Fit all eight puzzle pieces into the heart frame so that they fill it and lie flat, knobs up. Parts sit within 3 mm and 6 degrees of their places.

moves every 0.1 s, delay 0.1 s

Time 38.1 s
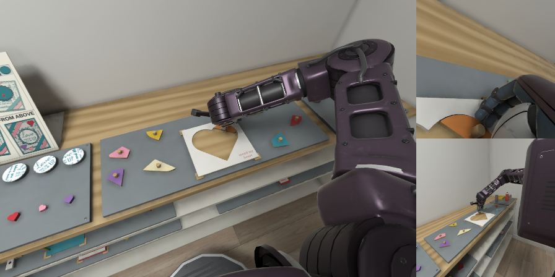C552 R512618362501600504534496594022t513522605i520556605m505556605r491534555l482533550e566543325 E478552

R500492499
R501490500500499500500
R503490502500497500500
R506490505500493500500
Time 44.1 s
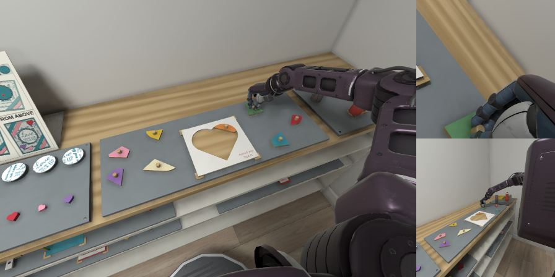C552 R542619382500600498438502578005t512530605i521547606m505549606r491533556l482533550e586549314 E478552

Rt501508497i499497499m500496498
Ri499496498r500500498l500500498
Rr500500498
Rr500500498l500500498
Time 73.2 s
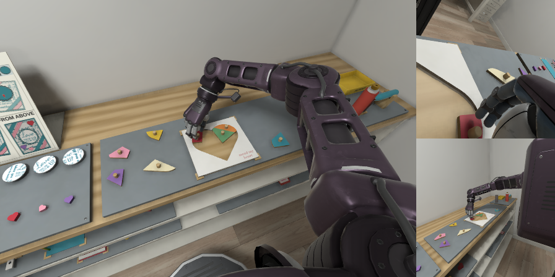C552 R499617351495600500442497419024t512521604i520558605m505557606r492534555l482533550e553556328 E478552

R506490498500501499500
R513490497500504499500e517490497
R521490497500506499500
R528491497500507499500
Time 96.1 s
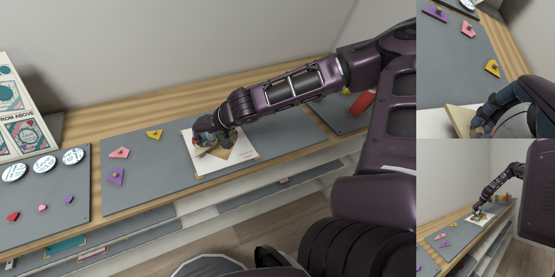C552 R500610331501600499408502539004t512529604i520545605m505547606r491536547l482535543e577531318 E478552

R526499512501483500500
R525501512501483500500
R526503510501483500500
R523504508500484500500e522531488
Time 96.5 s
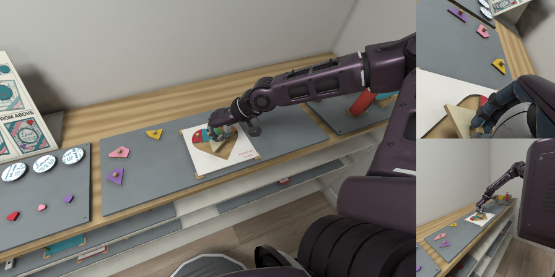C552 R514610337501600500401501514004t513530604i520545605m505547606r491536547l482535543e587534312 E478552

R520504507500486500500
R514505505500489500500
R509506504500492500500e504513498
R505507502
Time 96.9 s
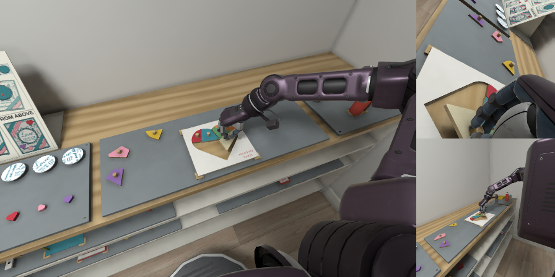C552 R521612340500600500400500498004t513530604i520545605m505547606r491536547l482535543e590542310 E478552

R502506500t500509497i499496499m499493496
R500504499
R499503499
R499503499
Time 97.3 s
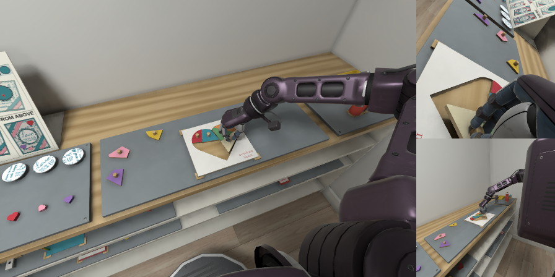C552 R522614340500600500400500497003t513530604i520544605m504546605r491536547l482535543e590544310 E478552

R499502499
R499501499
hold
hold
R499500499501499501500
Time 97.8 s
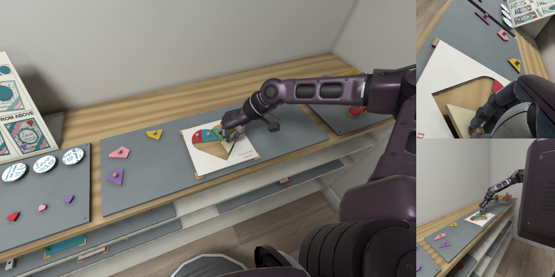C552 R522615340501600500400501497003t513530604i520544605m504546605r491536547l482535543e590544310 E478552

R500500499501498502500
R500500499500497502500
R500500499500497502500
R500501498500497502500
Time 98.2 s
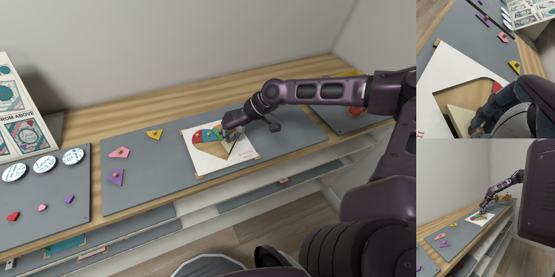C552 R522615340498600501400499495003t513530604i520544605m504546605r491536547l482535543e591545310 E478552

R500501498500498502500
R500501499
R499502499
R499502499
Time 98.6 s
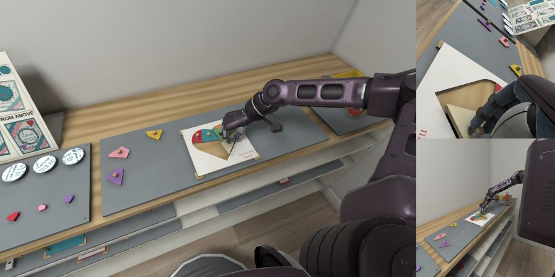C552 R522616340496600500400496492003t513530604i520544605m504546605r491536547l482535543e591546310 E478552

R499502499
R500502499
hold
R499501499
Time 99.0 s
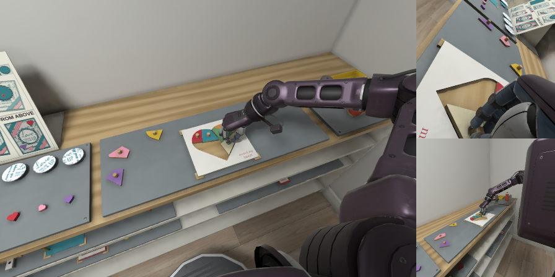C552 R522617340496600500400496492003t513530604i520544605m504546605r491536547l482535543e591546310 E478552

hold
hold
hold
R500500500
R500500501
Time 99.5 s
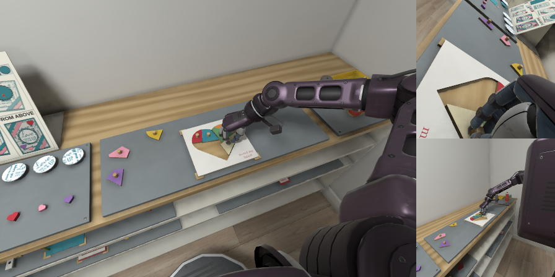C552 R522617340496600500400496492003t513530604i520544605m504546605r491536547l482535543e591546310 E478552

R501500501
R501500502
R501500502
R501500503500499500500
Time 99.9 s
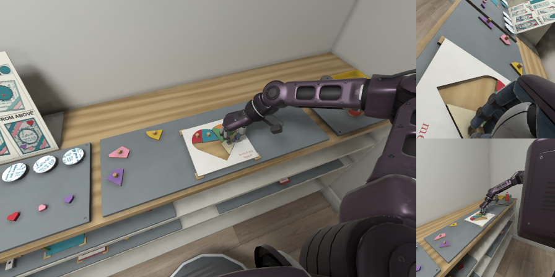C552 R523618341496600500400496492003t513530604i520544605m504546605r491536547l482535543e590547310 E478552

R501499502
R501499501
R500500500
R500500500
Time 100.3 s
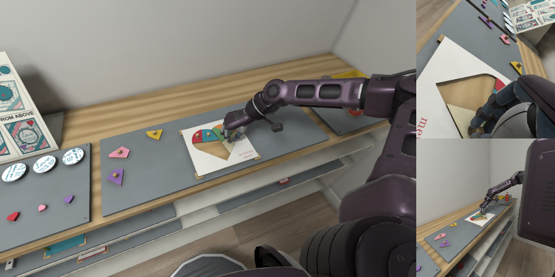C552 R524618342496600500400496491003t513530604i520544605m504546605r491536547l482535543e590547310 E478552

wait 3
Rt500505499i499498500m500497499
Rt500499500i500499500m500499500
Rt500498500i500502500m500502500
Rt500496500i500504500m500504500
Rt500494500i501509500m500509500r500500501l500500501
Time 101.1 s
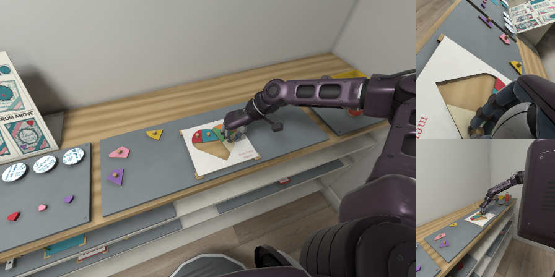C552 R524618342496600500400496491006t513527604i520545605m504548606r491536547l482535543e590547310 E478552

Rt500494500i500511500m500509500r500497503l500500503
Rt500498500i500507500m501505500r500499503l500499503
Rr500498505l501498505
hold
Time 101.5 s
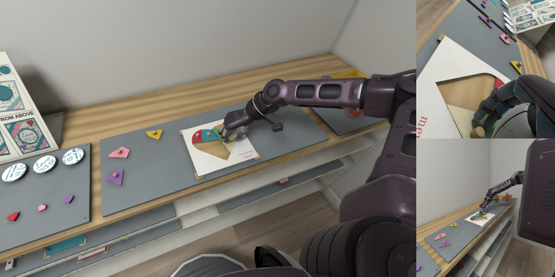C552 R524618342496600500400496491021t512522604i521555605m505556605r491535550l481535546e590547310 E478552

R499499500i499500500r500499504l500500502
Rr500500502l500500501
Rr500500502l500500501
R499499499
hold
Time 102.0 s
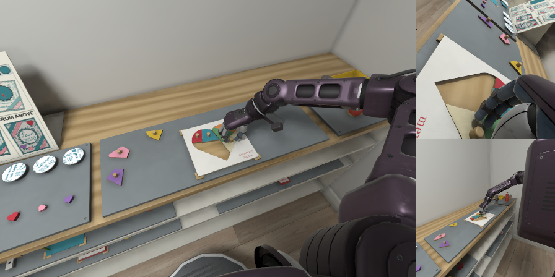C552 R523618342496600500400496491020t512523604i520555605m505556605r492534555l482533549e590547310 E478552

hold
R500498499t500497500i500503500m500502500
R500496499
R500493499t500498500
R499491499
R497490499500502500500
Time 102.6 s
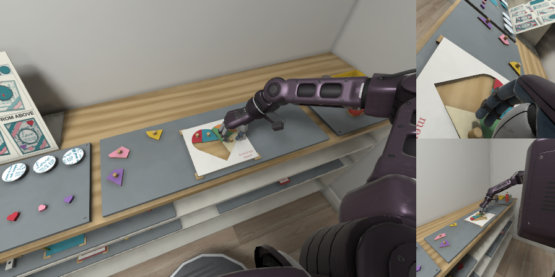C552 R524616342496600500400496491025t512521604i520558605m505558605r492534555l482533549e591546310 E478552

R493490500500504500500
R488490501500507499500
R483490501500510499500
R479492501500513499500
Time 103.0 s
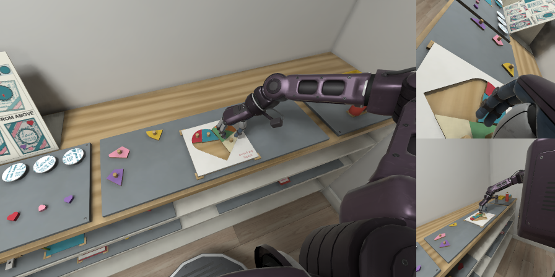C552 R521612342496600500400496496025t512521604i520558605m505558605r492534555l482533549e590545310 E478552

R476494501500516499500e492495507
R473495502500517499500
R471496502500518500500
R471496503500518500500
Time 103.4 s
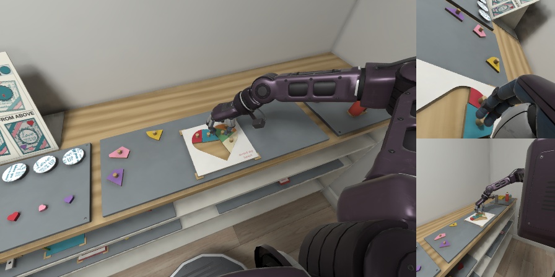C552 R511610343498600501401498516025t512521604i520558605m505558605r492534555l482533549e587542313 E478552

R470497502500519500500
R470498502500519500500
R470500502499519500500
R470500503499519500500
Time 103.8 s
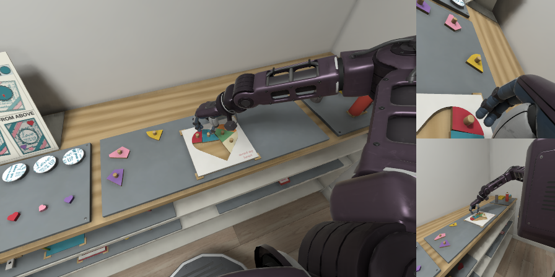C552 R499609344499600501408499540025t512521604i520558605m505558605r492534555l482533549e578538319 E478552

R470499504500519499500
R470499503500518500500
R470499503500518500500
R471500503500519500500
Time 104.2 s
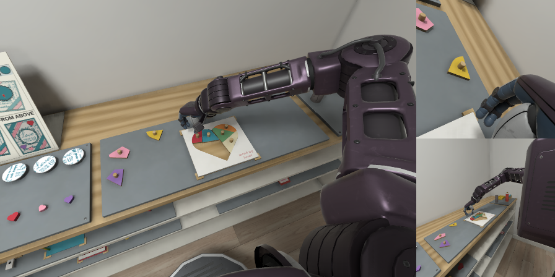C552 R485609346500600500421500562025t512521604i520558605m505558605r492534555l482533549e568541324 E478552

R472501503500519500500e464504511
R472502503500518500500
R472502503500518500500
R472503503500518500500
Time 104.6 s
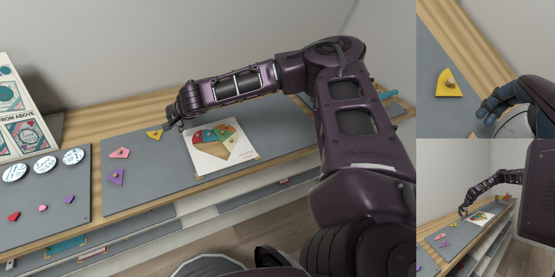C552 R473610348500600499439500579025t512521604i520558605m505558605r492534555l482533549e554543329 E478552

R473503503500518500500
R473503503500518499500
R473503502499517500500
R476504501499515500500e465503499
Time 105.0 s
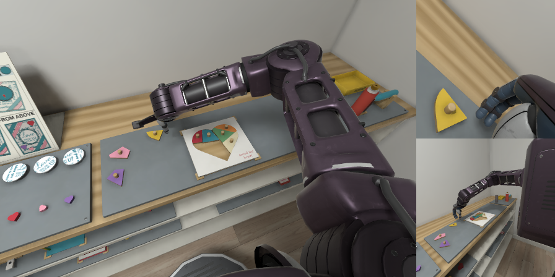C552 R460611351500600499464501593025t512521604i520558605m505558605r492534555l482533549e535547330 E478552

R481505501500513500500
R486506501501509500500
R491508500501506500500
R495508499e488496499
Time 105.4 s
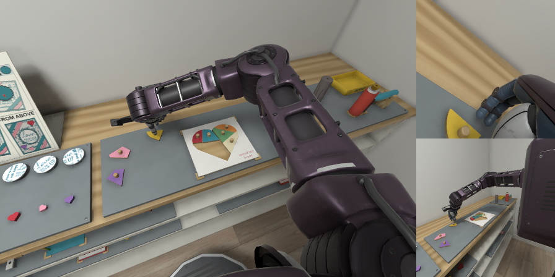C552 R453613352500600498478502598025t512521604i520558605m505558605r492534555l482533549e527548330 E478552

R498507499500501500500
R499505499
R499505499
R499504499
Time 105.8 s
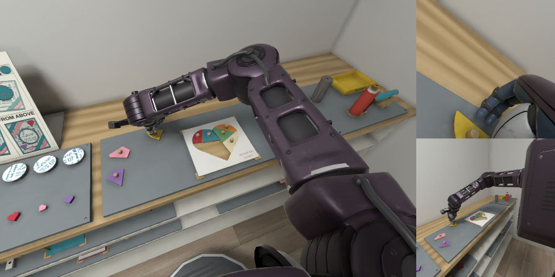C552 R451616352499600498481502598025t512521604i520558605m505558605r492534555l482533549e524547329 E478552

R499503499
hold
hold
R500500498
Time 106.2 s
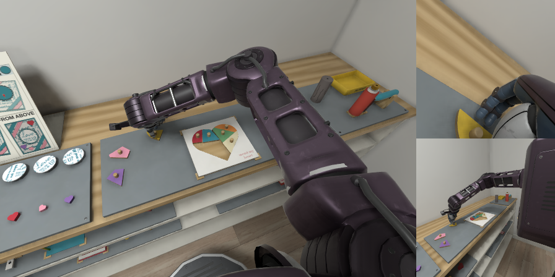C552 R451618352499600498481502598025t512521604i520558605m505558605r492534555l482533549e524548329 E478552

hold
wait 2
R500500499
R500501499
R500502499
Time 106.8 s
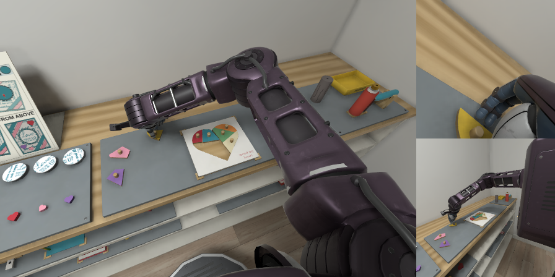C552 R451618352499600498481502598025t512521604i520558605m505558605r492534555l482533549e524549329 E478552

R500502499
R499502499
hold
hold
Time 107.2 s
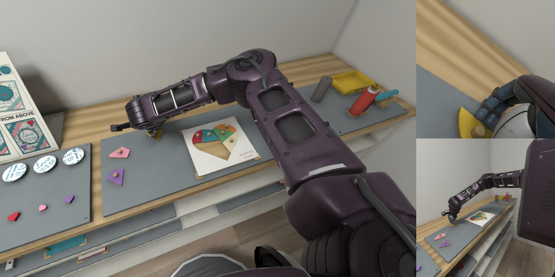C552 R451619352499600498481502598025t512521604i520558605m505558605r492534555l482533549e524549329 E478552

hold
Rt500505500i500495500m500494500
R500499499
Rt500505500i500495500m500494500
Rt500504500i500495500m500494500
Rt500503500i500495500m500494500
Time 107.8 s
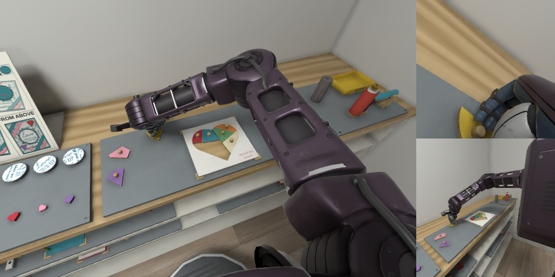C552 R451619352499600498481502598015t512525604i520554605m505552606r492534555l482533549e524549329 E478552

Rt500504500i500495500m500494500
Rt500504500i500494500m500494499
Rt500499500i500494500m500499499
Ri500494500
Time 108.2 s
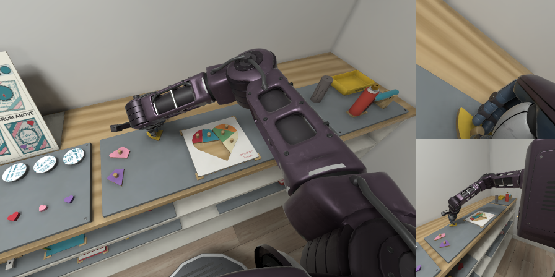C552 R451619353499600498481502598007t513528605i520547606m506547606r492534555l482533549e524549329 E478552

Rt500505499i500498499m500496499
Rt501512497i499498498m499494498r500500498l500500499
Ri499499498m499495498l500500498
Rt501510497i499499498r500500497
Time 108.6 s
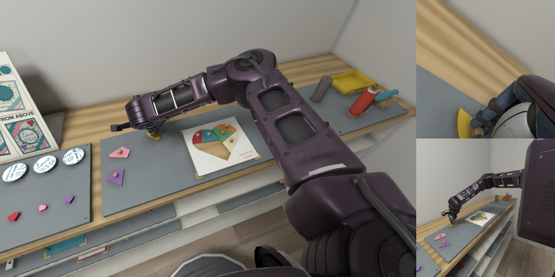C552 R451619353499600498481502598005t512527605i520545606m506546606r492534555l482533549e524549329 E478552

Ri499497498m500496498l501500498
Rt500507498r500500498l501501498
Ri499495498r500500498
hold
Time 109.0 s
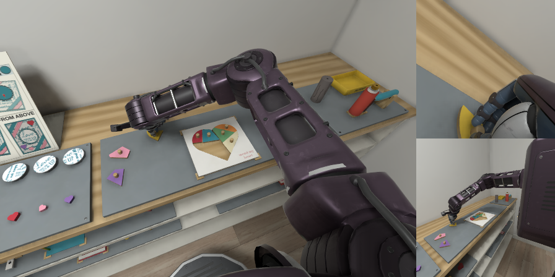C552 R451619353499600498481502598004t513529604i520547605m505546606r492534552l482534547e524549329 E478552

R499497498r500500498l500500498
R500495498
R500493499
R502491499
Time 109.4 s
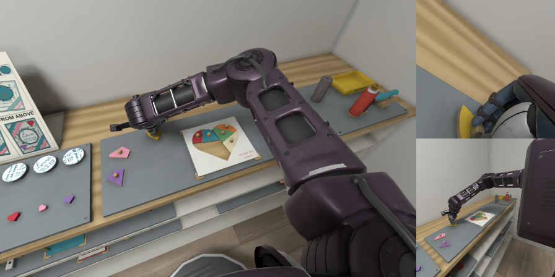C552 R451618352499600498481502598004t513529604i520546605m505546606r492534550l482534545e524549329 E478552

R504490498i499496499r500501499
R510489496
R516489494500499500500
R523488491e523486502
